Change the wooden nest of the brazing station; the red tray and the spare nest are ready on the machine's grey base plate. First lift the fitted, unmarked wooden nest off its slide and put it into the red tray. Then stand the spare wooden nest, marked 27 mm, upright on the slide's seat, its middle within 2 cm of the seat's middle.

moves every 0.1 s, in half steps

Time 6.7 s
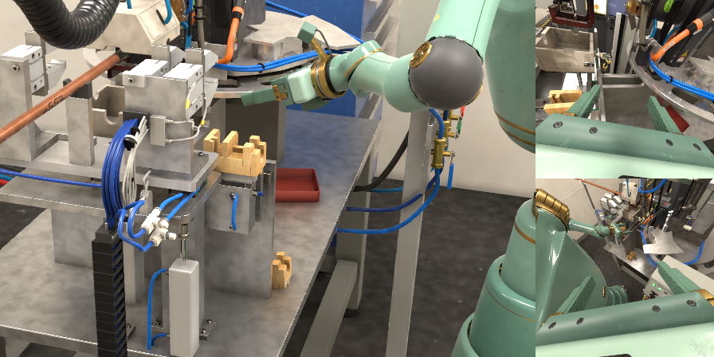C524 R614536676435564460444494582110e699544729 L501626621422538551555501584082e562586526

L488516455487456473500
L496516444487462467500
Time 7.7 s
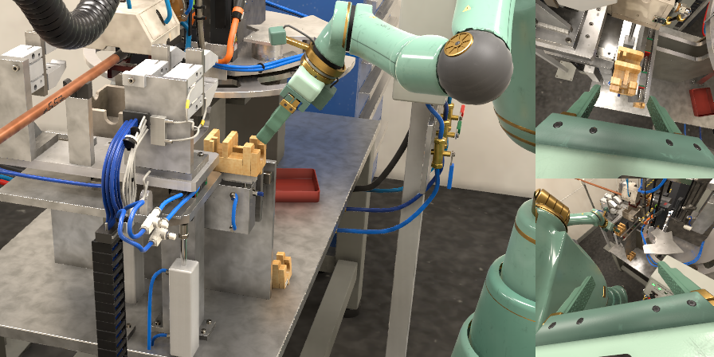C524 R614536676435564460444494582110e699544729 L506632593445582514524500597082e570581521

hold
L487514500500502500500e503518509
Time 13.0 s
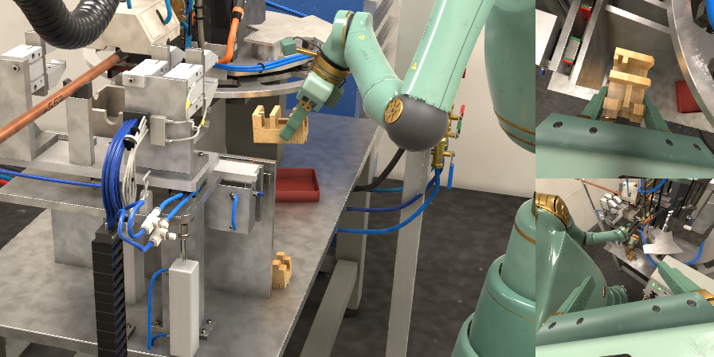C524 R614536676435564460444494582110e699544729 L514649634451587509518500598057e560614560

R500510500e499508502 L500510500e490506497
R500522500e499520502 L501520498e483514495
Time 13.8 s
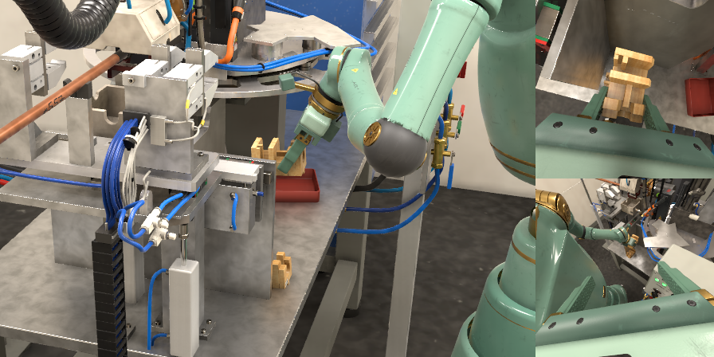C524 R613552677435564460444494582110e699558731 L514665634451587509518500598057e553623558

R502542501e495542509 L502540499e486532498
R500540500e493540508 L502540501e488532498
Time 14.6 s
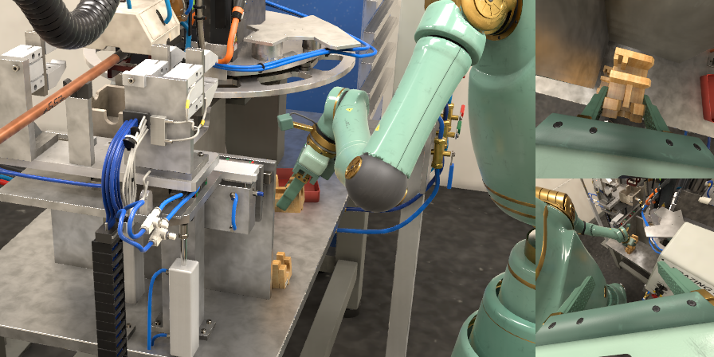C524 R613571677435564460444494582110e697577735 L514684634452587509518500598057e547637557

R500542500e492542512 L500540500e483530501
R501540498e492540512 L500540500e483528501
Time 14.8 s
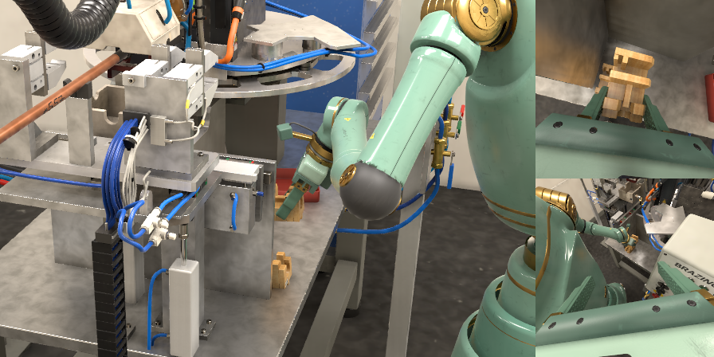C524 R613576677435564460444494582110e696581736 L514688634451587509518500598057e545641557

R503538497e490538512 L501538498e481524501
R503534497e488534511 L501532498e479522500
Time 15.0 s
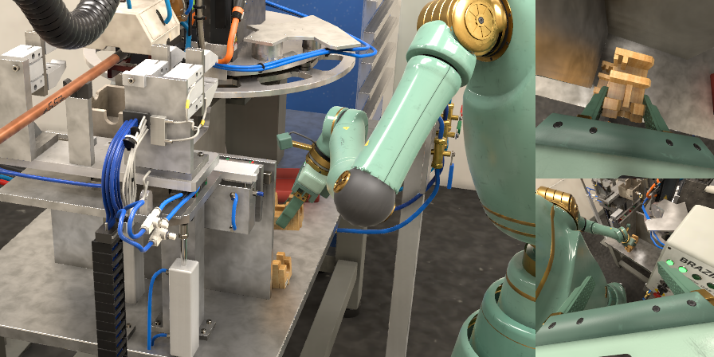C524 R613580677435565460444494582110e695586738 L514693634451587509518500598057e543643556

R501522498e488526511 L500522500e477518501
R501510496e492512506 L500510500e479506502
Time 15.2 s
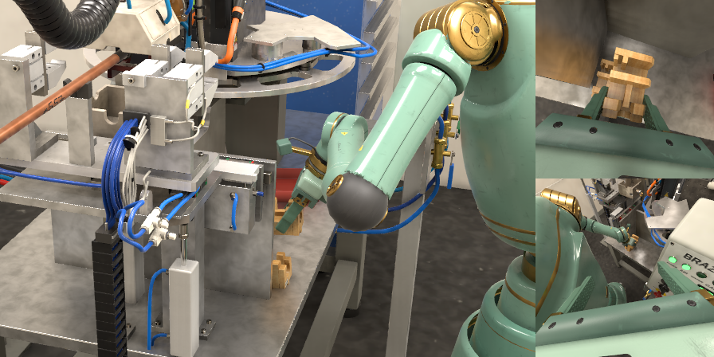C524 R613583677435565460444494582110e693589739 L514696634452587509518500598057e541646556

Le487496502
hold
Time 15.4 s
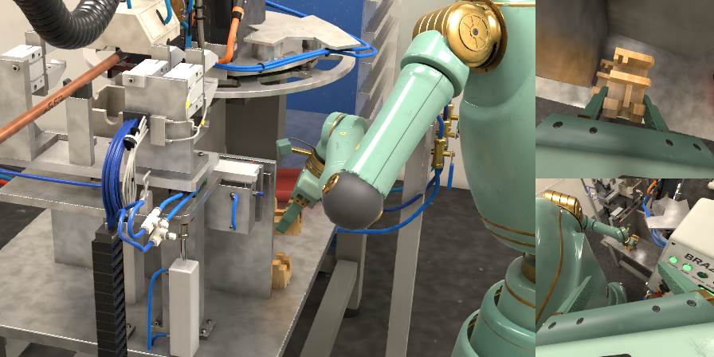C524 R613583676435565460444494582110e693589739 L514696634452587509518500598057e539645556

hold
L500500500
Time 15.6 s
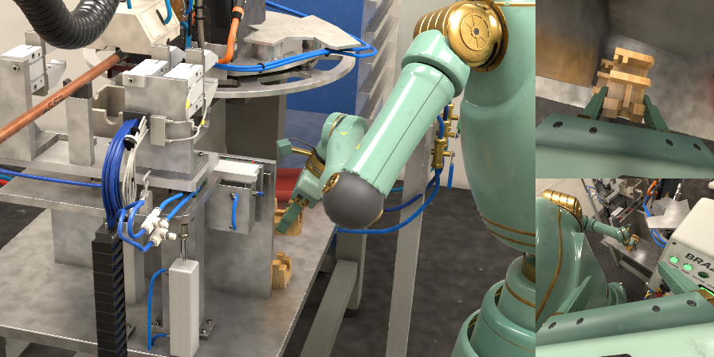C524 R614583676435565460444494582110e693589739 L514696634452587509518500598057e539645556

hold
L502502513
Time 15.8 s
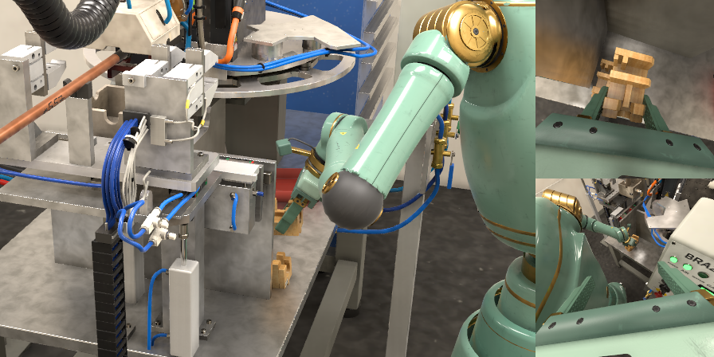C524 R614583676435565460444494582110e693589739 L514696634452587509518500598057e539645556

L506510542501500502500
L508518569501500504500
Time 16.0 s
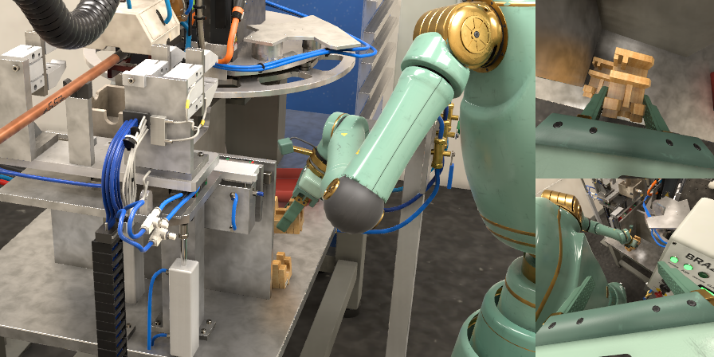C524 R614583676435565460444494582110e693589739 L515698640451586509518500598057e540649561

L512520591501502504500
L515520603501504504500
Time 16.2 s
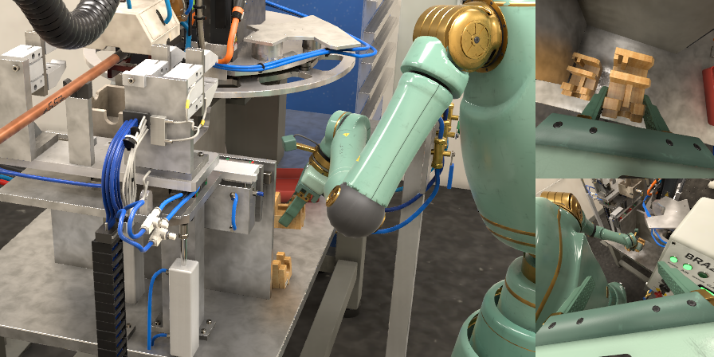C524 R614583676435565460444494582110e693589739 L516700651449586510519500598057e542656571

L514520607503504505500
L512516608503504503500
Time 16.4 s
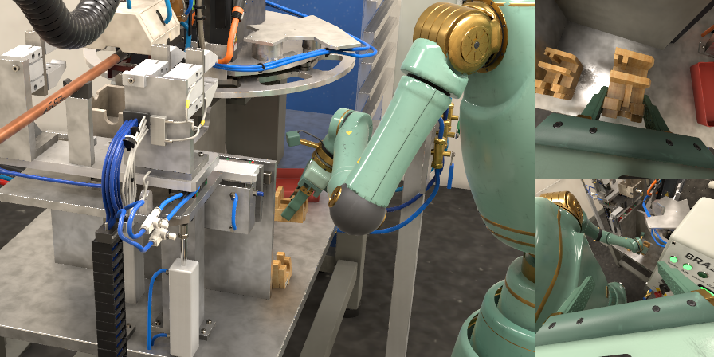C524 R614583676435565460444494582110e693589739 L518702663448585510520500598057e544661582

L509514609502504501500
L507510609502504501500
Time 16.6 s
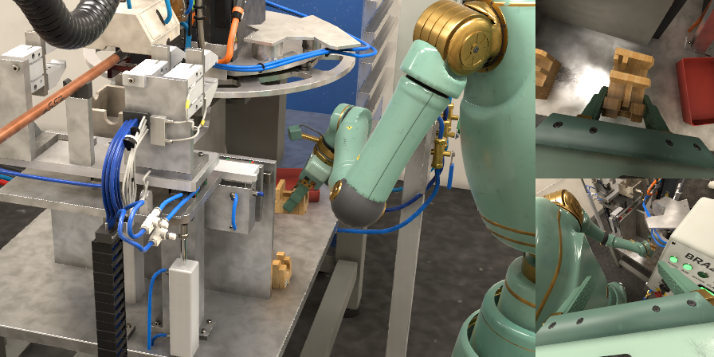C524 R614583676435565460444494582110e693589739 L518704676448585511522501598057e545664594

L505506608502506501500
L503504607501506498500
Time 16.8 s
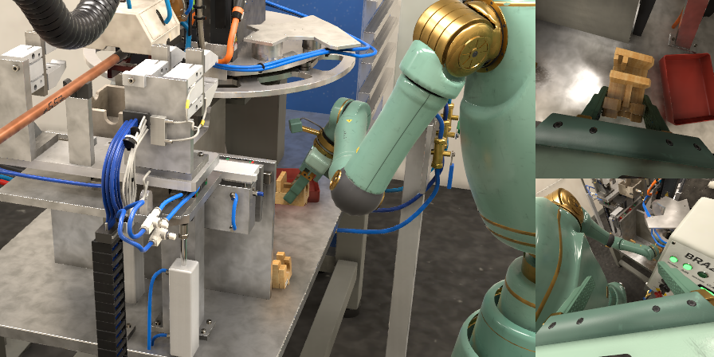C524 R614583676435565460444494582110e693589739 L519705688448585512524501597057e546664606

L503500607501506498500
L501498609502506499500
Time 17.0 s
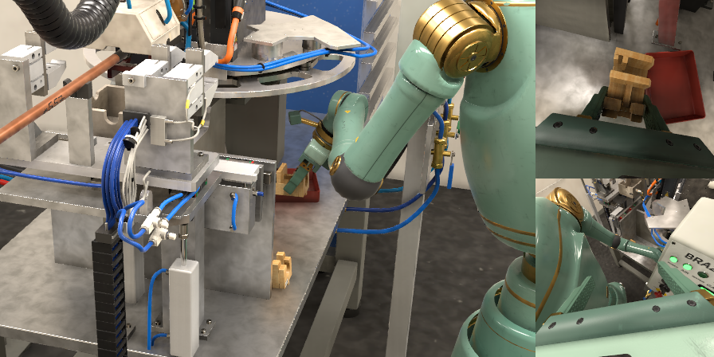C524 R614583676435565460444494582110e693589739 L519705700449585513526501597057e546662617

L500498611503506497500
L498502604501508496500
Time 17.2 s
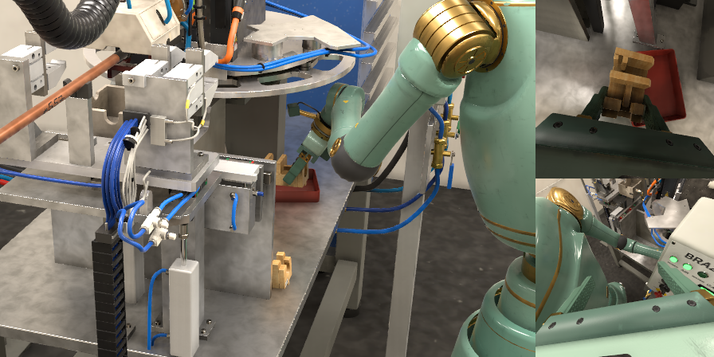C524 R614583676435565460444494582110e693589739 L519705712450585514528501596057e547659629

L497504599501508496500
L498512583501506496500
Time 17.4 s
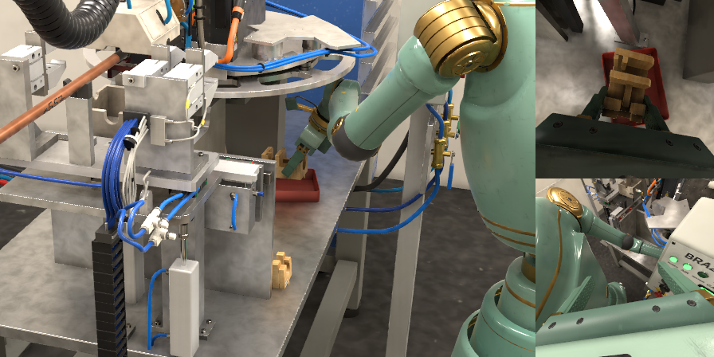C524 R614583676435565460444494582110e693589739 L518706723451586515531501595057e547653640

L500522554
L500536527
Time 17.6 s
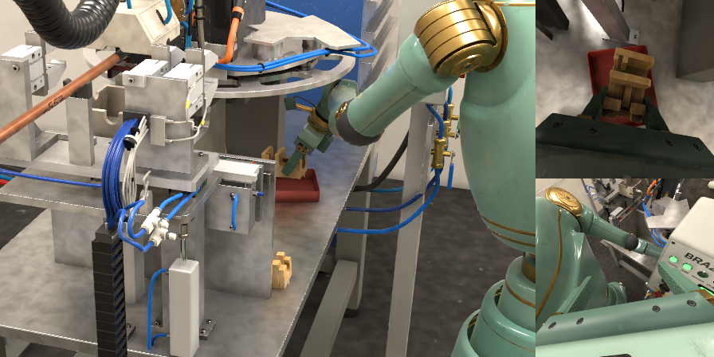C524 R614583676435565460444494582110e693589739 L518709728452586515531501595057e549648647

L500550508
L501550498
